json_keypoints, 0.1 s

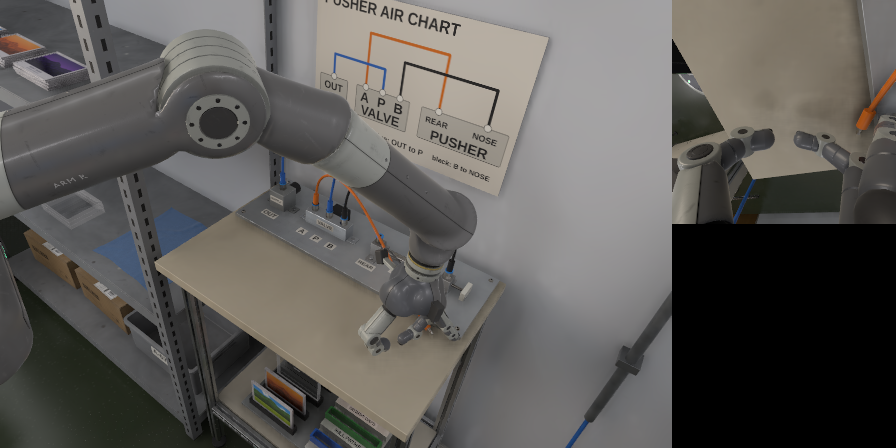R 657 -226 33, -17 2 -98, 98 -13 -17, 23, tips 0 -24 158, 30 122 159, 0 22 160, -30 123 159. Camera 207 -579 752, 50 60 -63, 79 -61 5
{"arm": {"points": [677.2, -228.7, 151.5, 635.8, -223.5, 37.0, 677.4, -229.0, 29.6], "thumb": [0.0, -23.7, 158.0], "index": [30.3, 122.4, 159.1], "middle": [0.0, 22.2, 159.9], "ring": [-30.3, 122.9, 158.7]}}

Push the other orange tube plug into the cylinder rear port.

{"arm": {"points": [673.6, -227.6, 150.3, 631.8, -222.4, 35.9, 673.5, -227.9, 28.4], "thumb": [0.0, -24.3, 157.7], "index": [30.3, 126.4, 155.1], "middle": [0.0, 22.1, 159.9], "ring": [-30.3, 125.5, 156.2]}}
